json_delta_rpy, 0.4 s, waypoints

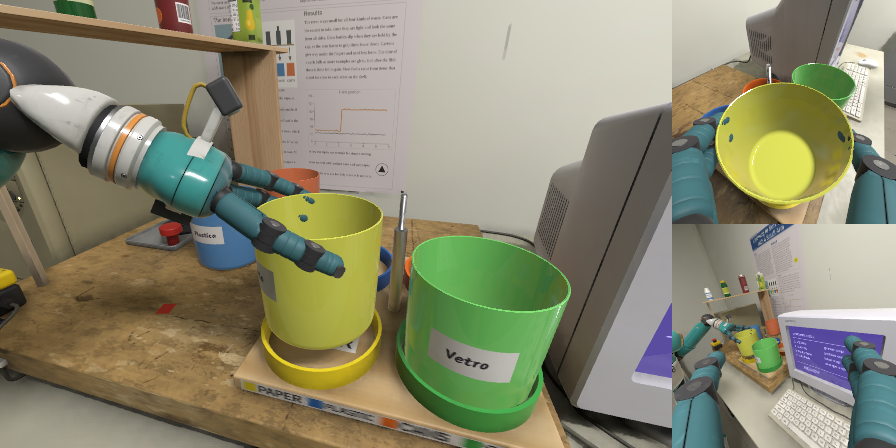R 346 -343 304, 54 84 -7, 83 -55 -14, 126, tips 0 -75 146, 12 74 147, -12 74 147. L 409 204 163, 60 -62 -50, -72 -70 0, 119, tips 0 70 146, 12 -67 146, -12 -66 147. Base. Head 30 23. Camera 188 47 282, 80 46 -39, 50 -86 0

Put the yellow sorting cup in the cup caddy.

{"left": {"position": {"x": 0.9, "y": -1.4, "z": -26.1}, "rotation": {"roll": 0.7, "pitch": -0.1, "yaw": 0.0}, "grip": 0.82, "thumb": {"thumb_x": 0.0, "thumb_y": -16.7, "thumb_z": 3.5}, "index": {"index_x": 0.0, "index_y": 15.9, "index_z": 3.0}, "middle": {"middle_x": 0.0, "middle_y": 15.7, "middle_z": 2.8}}, "base": {"forward": -0.2, "left": 0.2, "turn_left": 0.0}, "head": {"pan": 0.0, "tilt": -0.1}}
